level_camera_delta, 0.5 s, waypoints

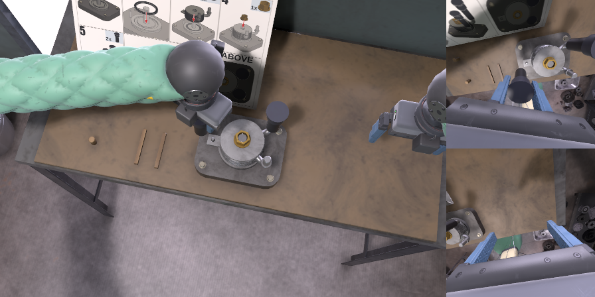R 336 823 261, 0 100 0, 98 0 -20, 106. L -38 856 317, 0 100 0, 82 0 -57, 42. Camera 1047, 1 96 29, 100 -1 0

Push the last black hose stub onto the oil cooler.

R500500500500500500500 L611477448500500500490
